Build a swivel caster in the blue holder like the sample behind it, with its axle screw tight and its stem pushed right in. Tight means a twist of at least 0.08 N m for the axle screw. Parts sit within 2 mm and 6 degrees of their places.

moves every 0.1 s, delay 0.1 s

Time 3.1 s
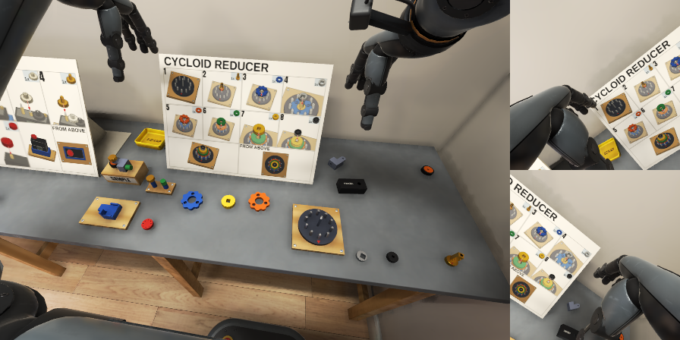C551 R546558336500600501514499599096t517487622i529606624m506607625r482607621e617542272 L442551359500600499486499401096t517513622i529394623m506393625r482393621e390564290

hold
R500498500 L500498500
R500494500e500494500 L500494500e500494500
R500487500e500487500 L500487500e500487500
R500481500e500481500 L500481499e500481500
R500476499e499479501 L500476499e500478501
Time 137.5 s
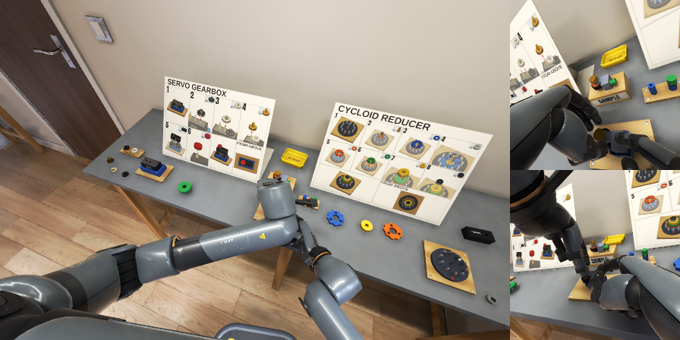C550 R517660323423556531536497593000t535577594i530610621m506540565r487538559e575620202 L513655342500600499512499401024t517473624i525433625m506433624r487460567e434616281

Ri500494502 Lt500495500i499505500m500505500
Ri500494502 Lt501491498i500505499m500504499r500500499
Ri500494502 L500501501500501500500t502480493i499509497m500508496r500500497
Ri500494502 L500501501500508500500t503473489i499512495m500510495
Ri500494502 L500500501500517500500t502482493i499508497m500505497r500500497
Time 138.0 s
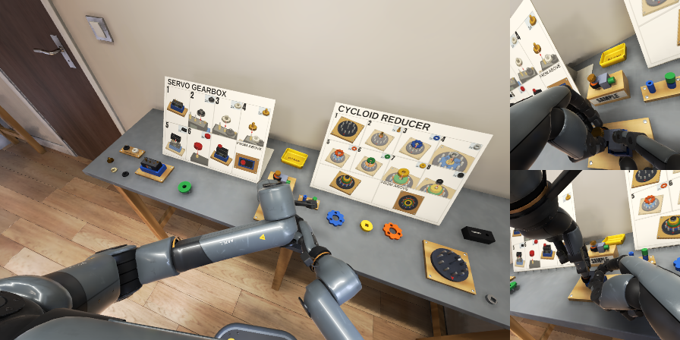C550 R517660323423556531536497593000t535577594i530610621m506540565r487538559e575620202 L513656342500600499510499401011t517467623i525438624m506440623r487460565e433616281

Ri500494502 L500499501500526500500t502486496i499507498m500503499r500500497e474487508
Ri500494502 L500499502500534500500t502486495m500504499r500500497
Ri500494502 L500499502500539500500t502485495r500500497
Ri500494502 L500498502500541500500t502486495r500500497
Ri500494502 L500499502500540499500t501487496i499507498
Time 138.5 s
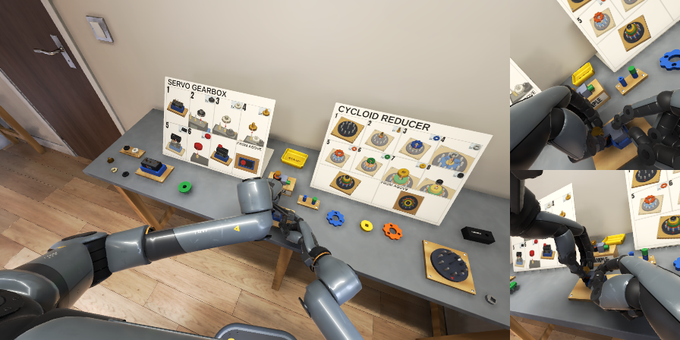C550 R517661323423556531536497593000t535577594i530610620m506540565r487538559e575620202 L513656342498600499456499410011t517467623i525438624m506440623r487460560e421610285

Ri500493502 L500499502500538499500t501489497i500506498m500503499r500499498
Ri500493502 L500499502499536499500m500502499r500499498
Ri500493502 L500499502499534500500t501490497e490465526
Ri500493502 L501499501500532500500i500505498r500499499
Ri500493502 L501499501500531499500t501491497m500502499
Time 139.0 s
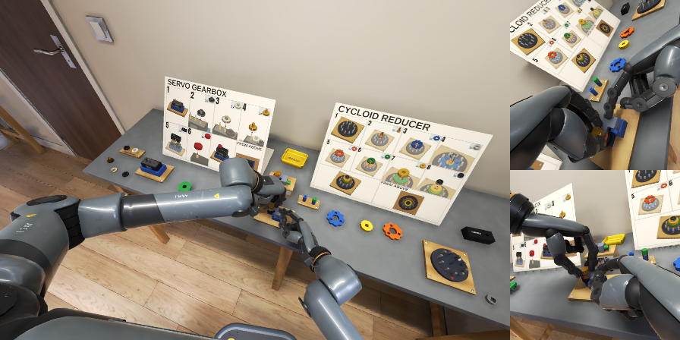C550 R517660323423556531536497593000t535577594i530610620m506540565r487538559e575620202 L513656342498600500410498457012t517467623i525438624m506440623r487459557e411594295

Ri500494502 L501499500499530499500t501490497r500498499
Ri500493503 L502499499499529500500t501488496i500506498m500503499
Ri500493503 L502499499499528500500t501485495i499508498m500505498
Ri500493503 L502499500499527500500t502484495
Ri500493502 L501500500500526500500t502482494i499509497m500507497
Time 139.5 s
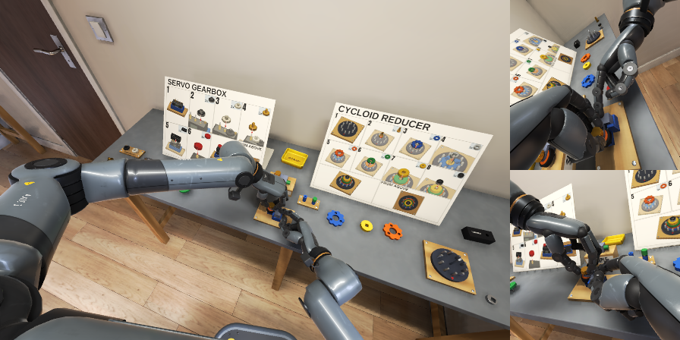C550 R517660323423556531536497593000t535577594i530610621m506540565r487538559e575620202 L513656342499600501400499509011t516467623i525439624m506440623r486457556e414581306

Ri500493502 L501500499500526500500t502483494i499509497
Ri500494502 L501500499499529500500
Ri500494502 L501499499499531500500t502485495i499508498m500505498
Ri500494502 L501500499499534500500
Ri500494502 L500500500499538500500t502486496i499507498
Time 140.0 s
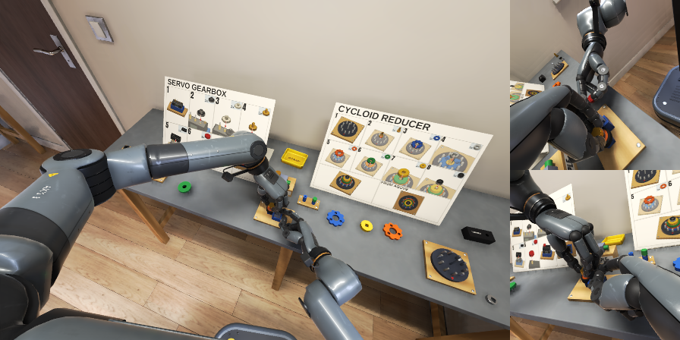C551 R517660323423556531536497593000t535577594i529610621m506540565r487538559e575620202 L513656342500600501418499558011t516467623i525439624m506440623r486457556e424581311

Ri500494502 L500500500499540501500t502487496m500504499
Ri500494502 L500501499500542501500t501488497i500506498m500503499e543494510
Ri500494502 L500500499500541501500t501490497m500502499
Ri500494502 L500500500500538501500t501490497i500504498
Ri500495502 L500501500500530501500t501492497i500503499m500501499
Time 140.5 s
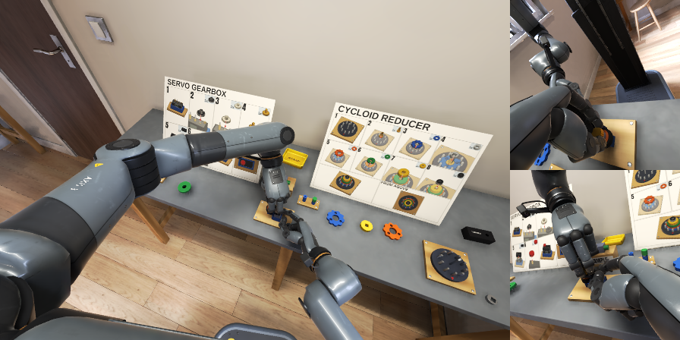C551 R517660323423556531536497593000t535577594i529610621m506540565r487538559e574620202 L513655342501600501477500597011t517468623i525439624m506440624r486457556e444580316

Ri500495502 L500501500500522501500t501492498m500501500
R500507499i500495502 L499501499500513501500t501490497i500504499m500502499
Ri500495502 Lt501485495i499507498m500504498
Ri500495501
Ri500495501 Lm500504499
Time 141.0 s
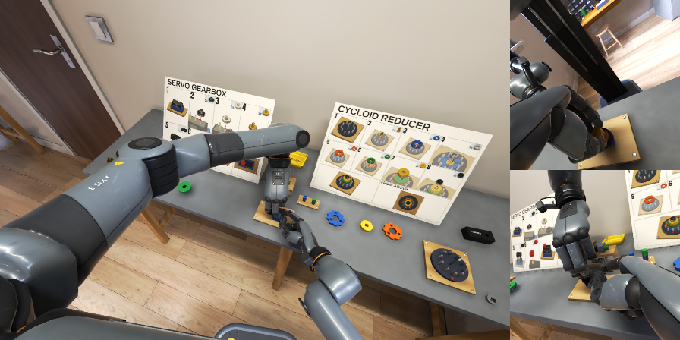C551 R517660323423556531536496593000t535577594i529610621m506540565r487538559e575620202 L513656342501600500505500600011t517468623i525440624m506441623r486457556e453579316

Ri500495501 Lt501489497i500504499m500503499
Ri500495502 L500499500t500496499i500501499m500501499
Ri500495502 L500498500500498501500t500501500i500499500m500499500
Ri500495502 L499496500500489501500t500501500i500499500m500499500
Ri500495502 L499494500500478500500t500502500i500498500m500498500e477498502
Ri500495502 L500494500501465500500t500501500i500497500m500497500e464499500
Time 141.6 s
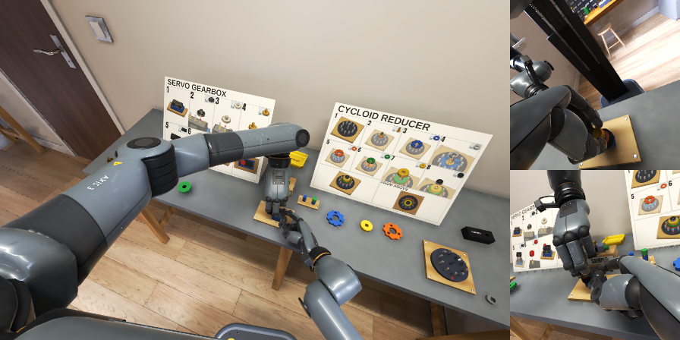C550 R517661323423556531536497593000t535577594i530610621m506540565r487538559e574620202 L513655342500600500502500600014t517470623i525439624m506440623r486457556e452579316

Ri500495502 L500496500500455500500t500505500i501494500m500494500r500501502e454502496
Ri500495502 L500498500500449500500t500506500i501493501m500493501r500502505
Ri500494502 L501499500500446500500m500494501r500503506
Ri500494502 L502500500500447499500m500496501r500502507
Ri500494501 L502500500500449499500r500501505e457497485
